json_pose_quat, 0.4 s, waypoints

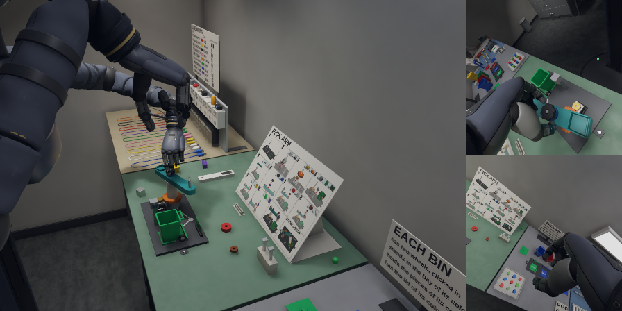R 420 -300 557, 0 0 -100, 98 19 0, 23, tips 14 21 124, 15 74 125, 6 43 74, -10 40 66, -21 39 59. L 415 225 170, 0 1 -100, 20 98 1, 25, tips 15 -19 125, 15 -75 125, 6 -43 74, -10 -41 64, -21 -40 59. Base. Camera 426 -872 788, 17 87 -47, 98 -18 1
{"right": {"position": [0.420, -0.300, 0.557], "rotation": [0.001, -0.635, -0.772, -0.001], "gripper": 0.023, "thumb": [0.014, 0.021, 0.124], "index": [0.015, 0.074, 0.125], "middle": [0.006, 0.043, 0.074], "ring": [-0.010, 0.040, 0.066], "little": [-0.021, 0.039, 0.059]}, "left": {"position": [0.415, 0.225, 0.170], "rotation": [0.000, -0.102, -0.995, -0.006], "gripper": 0.025, "thumb": [0.015, -0.019, 0.125], "index": [0.015, -0.075, 0.125], "middle": [0.006, -0.043, 0.074], "ring": [-0.010, -0.041, 0.064], "little": [-0.021, -0.040, 0.059]}, "base": [0.000, 0.000, 0.000]}

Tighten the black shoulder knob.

{"right": {"position": [0.420, -0.301, 0.557], "thumb": [0.015, 0.021, 0.124], "index": [0.015, 0.073, 0.125], "middle": [0.006, 0.044, 0.073]}, "left": {"position": [0.415, 0.224, 0.168], "rotation": [0.000, 0.237, -0.971, -0.007], "index": [0.015, -0.074, 0.125], "middle": [0.006, -0.043, 0.075], "ring": [-0.010, -0.040, 0.065], "little": [-0.021, -0.039, 0.060]}}
